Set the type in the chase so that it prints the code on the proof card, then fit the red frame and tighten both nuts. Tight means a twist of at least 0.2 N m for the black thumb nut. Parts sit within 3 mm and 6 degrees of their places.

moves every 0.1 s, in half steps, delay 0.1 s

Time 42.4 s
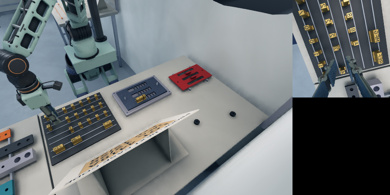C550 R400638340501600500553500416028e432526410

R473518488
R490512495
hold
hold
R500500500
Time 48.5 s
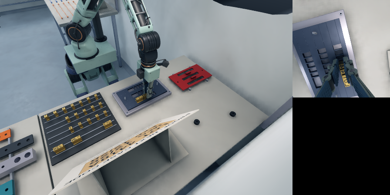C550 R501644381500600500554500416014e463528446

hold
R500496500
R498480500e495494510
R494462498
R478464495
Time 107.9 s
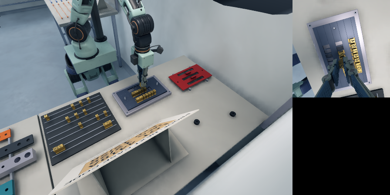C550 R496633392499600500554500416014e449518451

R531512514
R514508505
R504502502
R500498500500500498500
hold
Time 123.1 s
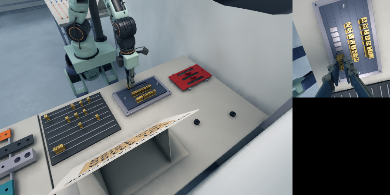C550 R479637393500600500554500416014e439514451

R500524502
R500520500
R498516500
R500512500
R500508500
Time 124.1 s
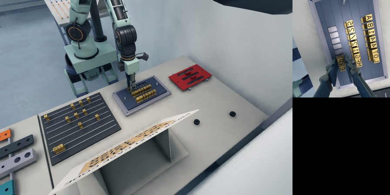C550 R479644394500600500554500416028e444516450

hold
hold
R500490500
R498472500
R490462495
R473468488
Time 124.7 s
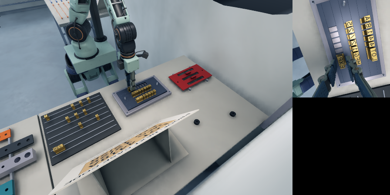C550 R479640394500600500554500416028e442515450

R452480477
R428492466
R413498459
R409500456
R405502454
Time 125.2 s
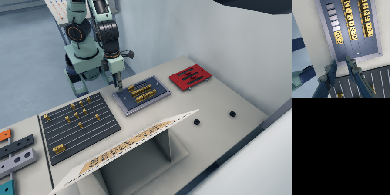C550 R464637387500600500554500416028e433512448

R403502454
R405502456
R405502456
R405502456e504506476
R407500456
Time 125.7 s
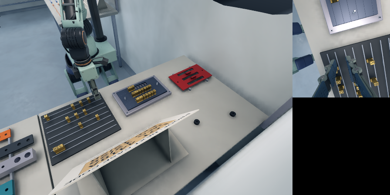C550 R438637375501600500554500416028e428512442

R407502456
R403502454
R403502456
R405502456
R407502456
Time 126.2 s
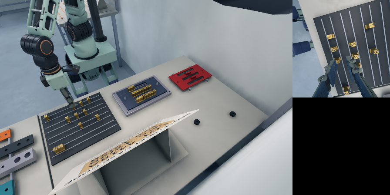C550 R409637362501600500554500416028e428515431

R409502456
R422504463
R434506470
R450510475
R467516484
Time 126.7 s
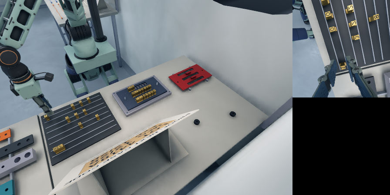C550 R388638352501600500554500416028e425520416

R484516493
hold
hold
hold
hold
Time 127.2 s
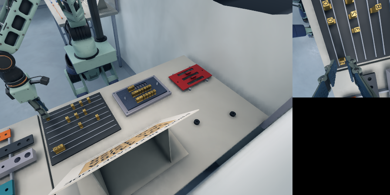C550 R385641350501600500554500416028e424522412

R500512498
R500524496
R500528496
R500524500
R498514500
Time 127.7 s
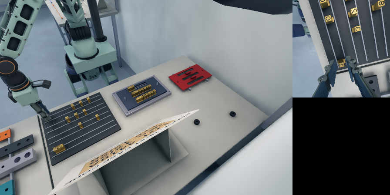C550 R385646350501600500554500416028e424524409

R500506500
hold
hold
R500502500500500500484
hold
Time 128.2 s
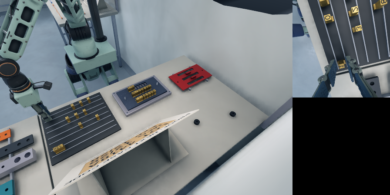C550 R385647350500600500554499416028e424524408

hold
hold
R500500500500500500496
hold
R500496500
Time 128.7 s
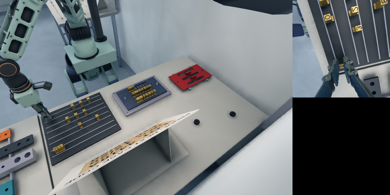C550 R385647350500600500554499416013e424525408

R500476500
R502454502e508486526
R508446505e508482534
R523450511
R543462519
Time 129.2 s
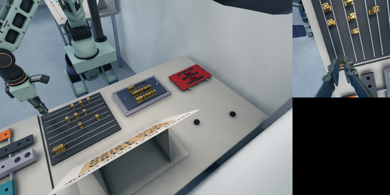C550 R385639350501600499554499416013e425522413

R564474530
R581486539
R591494544
R597498546
R597500546
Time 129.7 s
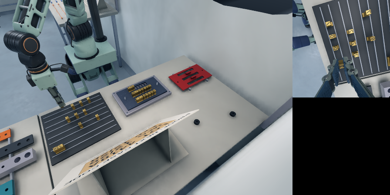C550 R406633360500600499554500416013e427515429

R595500546
R593500544
R597500546
R597500548
R595498546
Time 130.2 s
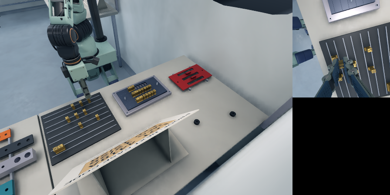C550 R432633372500600500554500416013e425511442

R595500546
R595500546
R595500546
R597498546e527504518
R595500546
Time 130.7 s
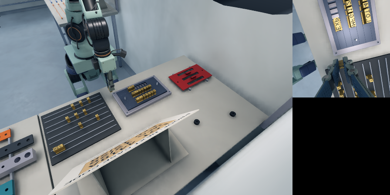C550 R458633384499600500554500416013e426511447

R591500544
R587500541
R574502535
R560504530
R541508521
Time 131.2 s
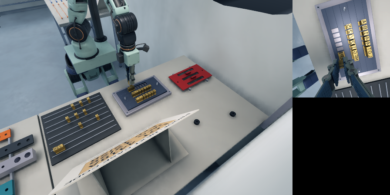C550 R481633395499600500554500416013e436513451

R527512514
hold
R504502500
hold
R500500500
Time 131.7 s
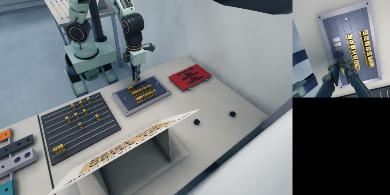C550 R486635398500600500554500416013e440514452

R498502500
R498510502
R500520502
R500526502
R500526500
R498522500
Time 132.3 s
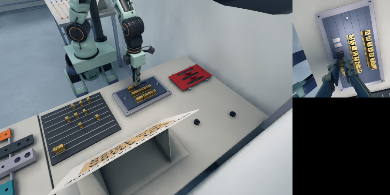C550 R486639398500600500554500416013e442515452

R500518500
R500514500
R500512500
hold
R500504500500500500515
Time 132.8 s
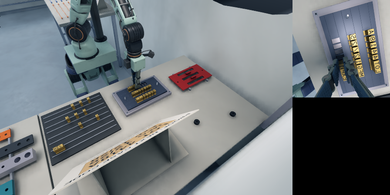C550 R486644398500600500554500416013e445517451

hold
R500500500
hold
R500496500
R500480500
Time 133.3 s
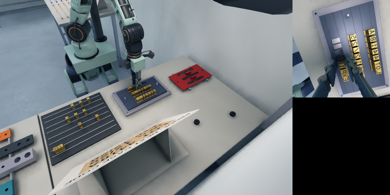C550 R486644398500600500554500416029e446517451

R496464498
R483464489
R469474478
R443486461
R425496451
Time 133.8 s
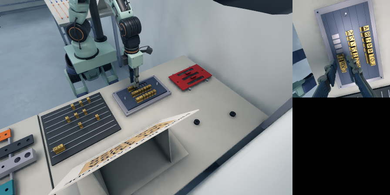C550 R483638396500600500554500416029e439514451

R416500441
R412502439
R410502439
R410502439e499502476
R408502440
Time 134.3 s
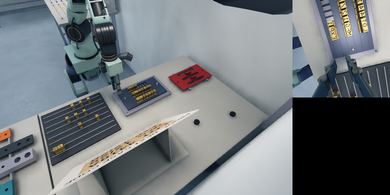C550 R460637381501600500554500416029e433513445

R410502439
R414502441
R420502443
R429504450
R443508461
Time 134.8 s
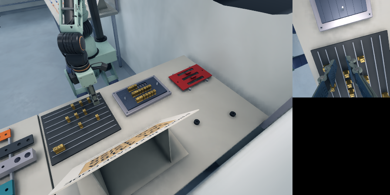C550 R436637365501600501554500416029e434515435

R462514476
R477516483
R490512493
hold
hold
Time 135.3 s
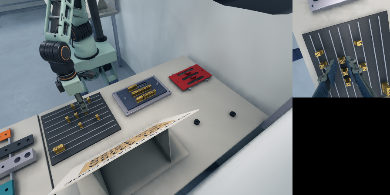C550 R426640358501600500554500416029e435517428

hold
R500514498
R500528498
R500530500
R500522500
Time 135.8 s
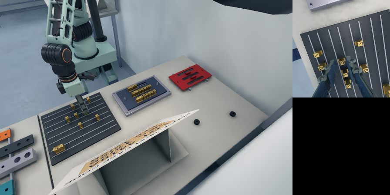C550 R426642358500600500554500416029e436519426

R500514500
R500508500
hold
R500500500
R500500500500500500483
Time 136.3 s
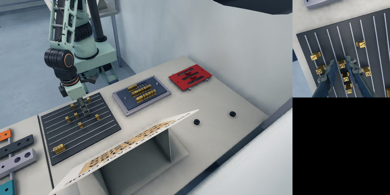C550 R426647358500600500554500416029e437520424

hold
hold
hold
R500496500
R500476500
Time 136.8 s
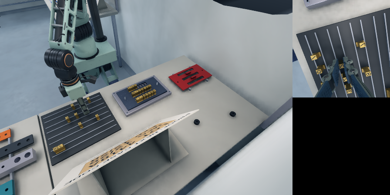C550 R426647358500600500554500416014e437520424

R502456500500500500497
R510448505
R519452513
R538462526
R557474539
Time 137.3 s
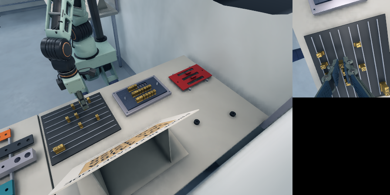C550 R428637360500600500554500416014e433516431

R573486548
R582494555
R584500557e502494536
R586500557e506496532
R588500559e506496528
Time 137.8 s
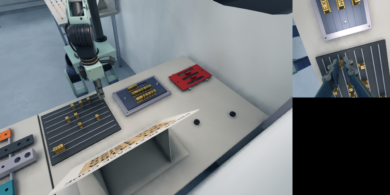C550 R448633372500600500554500416014e431512442

R586500559
R586500559
R584500557
R582500555
R577500551500500498500
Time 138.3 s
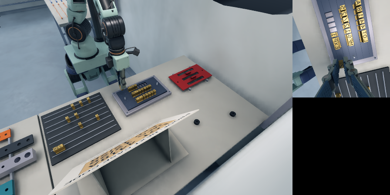C550 R469633386499600500554500416014e434512449

R565502544
R552504537
R540508526
R525510516
R510508507
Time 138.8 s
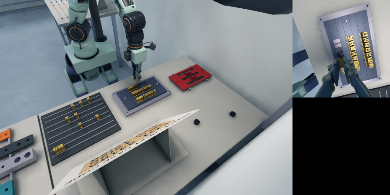C550 R487634398500600499554500416014e440514453

hold
hold
hold
R500510502
R500522502
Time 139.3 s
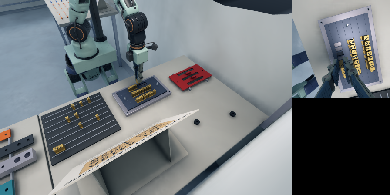C550 R489635400500600500554500416014e441514453

R500528502
R500526500
R498522500
R500516500
R500512500
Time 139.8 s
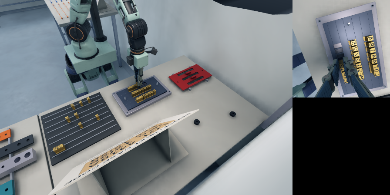C550 R489641400500600500554500416014e445516452

R500510500
R500508500
R500504500500500500514
hold
hold
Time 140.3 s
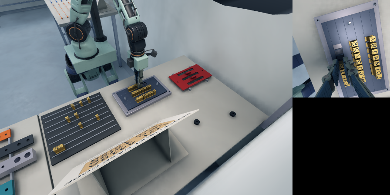C550 R489644400500600500554500416014e446517451

hold
R500498500
R500482500
R496466498
R482466493
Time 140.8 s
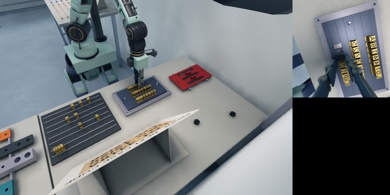C550 R489643400500600500554500416028e445516452

R467476486
R442486478
R422494471
R412498465
R408502464
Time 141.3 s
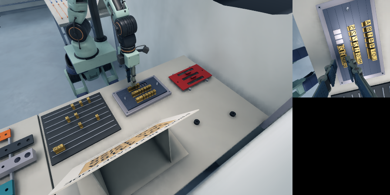C550 R477637396500600500554500416028e435512451

R406502464
R401502462
R405502462500502502500
R405502462e484498493
R408502464e490500493
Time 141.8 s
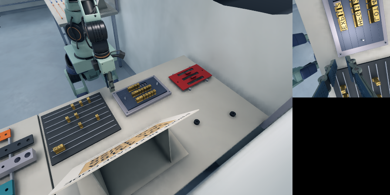C550 R454637387501600500554500416028e424510447

R414502467e493500488
R426504473
R440508478
R459514485
R475516490
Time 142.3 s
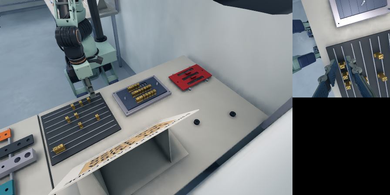C550 R431638379501600500553500415028e423510444

R490512495
hold
hold
hold
R500514500
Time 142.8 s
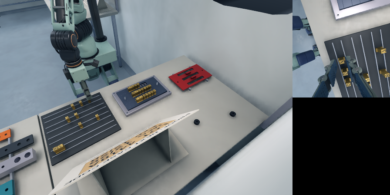C550 R427641377500600500553500415028e425511441

R500528500
R500530500
R498522500
R500514502
R500508500
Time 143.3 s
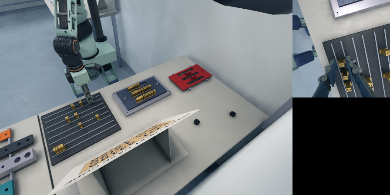C550 R427646377500600500553500415028e429513438

hold
hold
R500500500500500500484
hold
hold
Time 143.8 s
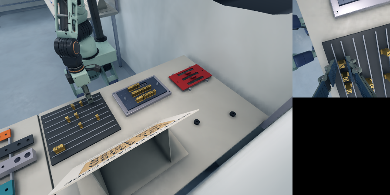C550 R427647377500600500553500415028e430513437

hold
R500496500500500500497
R500474500
R502452502
R512446505
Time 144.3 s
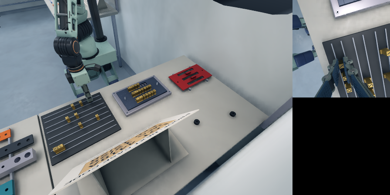C550 R427645377500600500553500415014e428513438

R527450508
R551464519
R574476529
R592488536500500500500
R601496538
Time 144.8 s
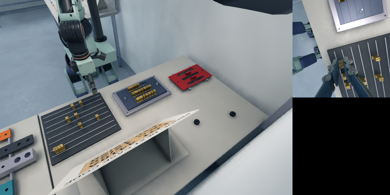C550 R437634381500600500553500415014e418509447

R603500542
R603500542
R603500542
R603500540e551510515
R599502538
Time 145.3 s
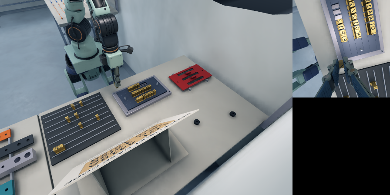C550 R465633391499600500553500415014e426510449

R597502538
R582502533
R568502528
R547508519
R529512510
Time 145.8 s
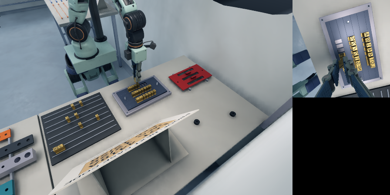C550 R489633401499600500553500415014e439514453

R514508505
hold
R500498500500500498500
hold
R500502500
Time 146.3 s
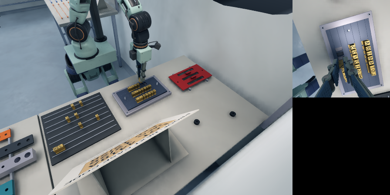C550 R492635402500600500553500415014e442515454

R500512500
R498522500
R498526500
R500526500
R502522500
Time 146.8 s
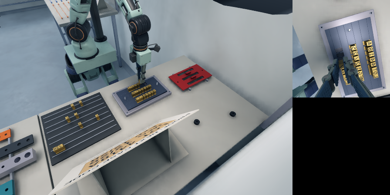C550 R492639402500600500553500415014e444516453

R500518500
R500514500
R500510500
R500506500
R500504500500500500514
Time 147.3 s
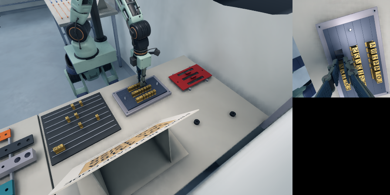C550 R493644402500600500553500415014e447518452

hold
hold
hold
R498496500
R498480500
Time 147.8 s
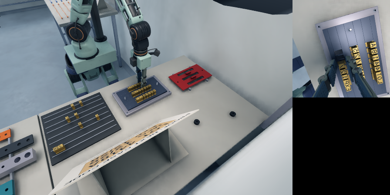C550 R493644402500600500553500415028e448518452

R494466496
R479466485
R458476473
R435488456
R418496445
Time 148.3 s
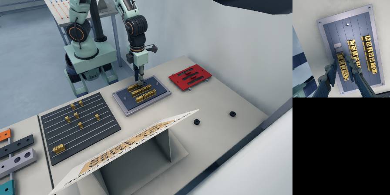C550 R488637399500600500553500415028e441515452

R410500439
R408500438
R406502436
R408502438e497502476
R408502438
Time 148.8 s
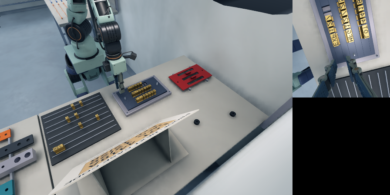C550 R464637383501600500553500415028e434513445

R406502438
R406502438
R408502438500498502500
R410502439
R412502441
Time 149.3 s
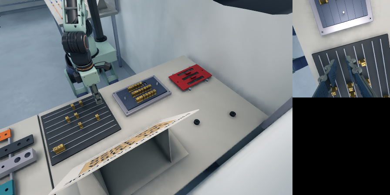C550 R438638367501600500554500416028e433514436

R425504449
R439508460
R458514473
R475516484
R490512493
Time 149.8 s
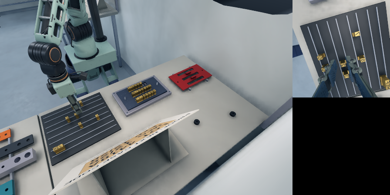C550 R421639355501600501554500416028e433518424

hold
hold
hold
R500512498
R498522496
